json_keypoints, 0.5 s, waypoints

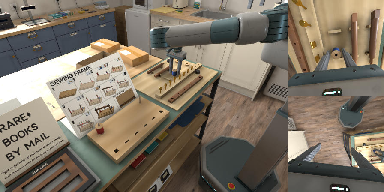R 438 -279 430, 0 0 -100, 0 100 0, 128. L 559 261 35, 0 0 -100, 96 29 0, 51. Base. Camera -259 1015 679, 67 -41 -62, -53 -85 -2
{"right": {"points": [437.8, -279.3, 550.1, 437.6, -353.4, 430.2, 437.6, -205.4, 430.0]}, "left": {"points": [559.5, 261.7, 154.7, 592.9, 271.6, 34.6, 525.4, 250.9, 34.9]}, "base": [0.0, 0.0, 0.000]}

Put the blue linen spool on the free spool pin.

{"right": {"points": [437.6, -279.4, 550.2, 437.4, -353.6, 430.2, 437.4, -205.6, 430.1]}, "left": {"points": [559.4, 261.8, 153.7, 579.9, 267.9, 33.7, 538.1, 254.8, 33.8]}, "base": [0.2, -0.1, 0.000]}
